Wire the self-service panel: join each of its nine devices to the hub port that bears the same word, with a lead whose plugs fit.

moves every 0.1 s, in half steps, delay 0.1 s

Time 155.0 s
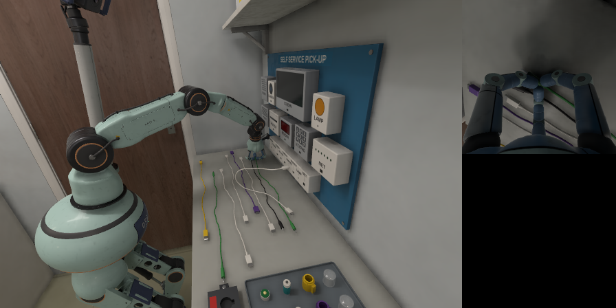C525 R519632518499594533505533406006t500490629i510505633m489505632e458533452

R498494502i493497495
R500490500506500500500t500501501
R500486498516500502500
R500484496522500502500
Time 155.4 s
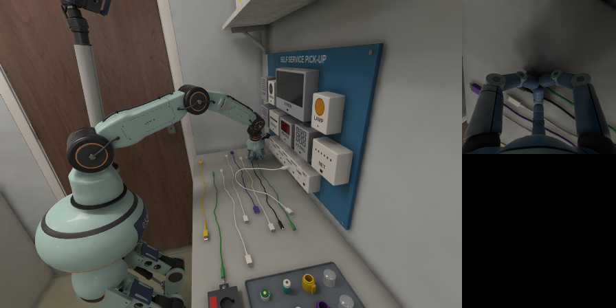C525 R519630519498593537505537407004t500491630i509504632m490504632e458530450

R502484496526500500500
R502486498526500500500m506498496
R502490498522500502500
Rt500502500i493497496m507497496
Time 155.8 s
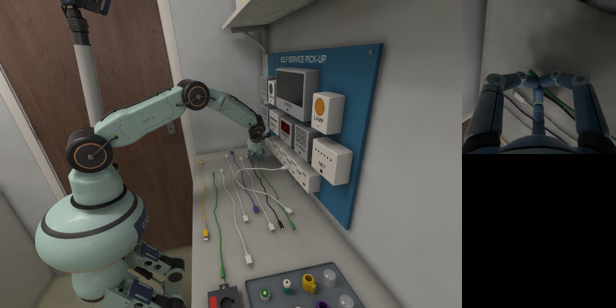C525 R519627519498586551504551414003t500491630i509504632m490504632e459526446

R500500500504500500500
R498500500502500500500
Rt500502499i492497495
hold
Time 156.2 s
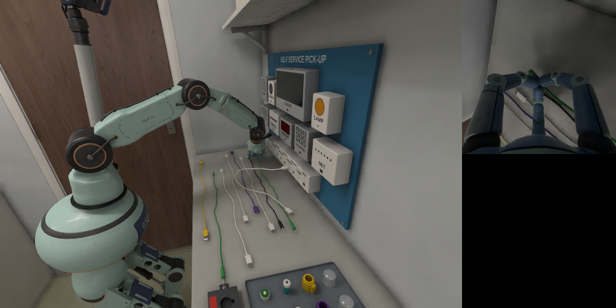C525 R519627519497583556504556418003t500491631i509504633m491504633e460525445

hold
hold
R492496500498506502500t500504498i490496493m510496493
R480492500498514504500
